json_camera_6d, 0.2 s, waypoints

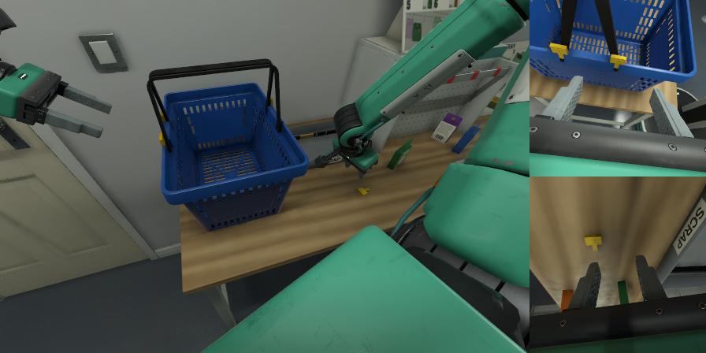R 269 -23 636, 38 42 82, -53 -63 57, 43. L -324 -115 419, 74 28 61, 30 68 -67, 81. Camera 1383, 0 -70 -72
{"right": {"position": [0.269, -0.023, 0.636], "rotation": [-0.762, 0.648, 0.016, -0.527, -0.634, 0.566], "gripper": 0.043}, "left": {"position": [-0.324, -0.115, 0.419], "rotation": [0.604, -0.678, -0.420, 0.300, 0.681, -0.668], "gripper": 0.081}}

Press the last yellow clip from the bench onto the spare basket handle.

{"right": {"position": [0.283, 0.005, 0.646], "rotation": [-0.744, 0.652, 0.150, -0.450, -0.654, 0.608], "gripper": 0.045}, "left": {"position": [-0.323, -0.115, 0.419], "rotation": [0.604, -0.676, -0.421, 0.299, 0.682, -0.668], "gripper": 0.081}}
